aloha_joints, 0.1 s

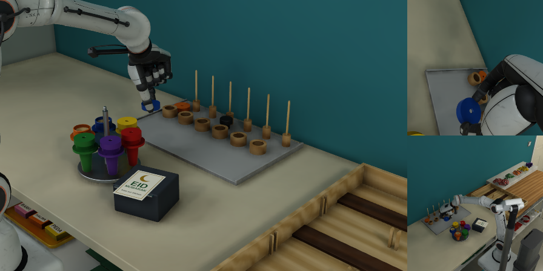R joints -8 9 103 14 39 -63, 665 140 137, 13 -13 -98, 75 66 1, 27, tips 21 34 176, 21 101 178, 9 64 89, -14 60 80, -31 60 73. Torso joints 426. Base. Camera -351 -1011 779, 66 61 -44, 68 -73 0
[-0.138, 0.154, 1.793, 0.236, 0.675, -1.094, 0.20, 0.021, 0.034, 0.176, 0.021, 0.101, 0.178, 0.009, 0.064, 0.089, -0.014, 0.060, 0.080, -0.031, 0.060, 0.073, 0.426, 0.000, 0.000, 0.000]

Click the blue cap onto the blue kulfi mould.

[-0.184, 0.021, 1.901, 0.157, 0.694, -0.989, 0.08, 0.023, 0.057, 0.171, 0.024, 0.077, 0.172, 0.009, 0.064, 0.089, -0.014, 0.061, 0.080, -0.031, 0.060, 0.072, 0.426, 0.000, 0.000, 0.000]
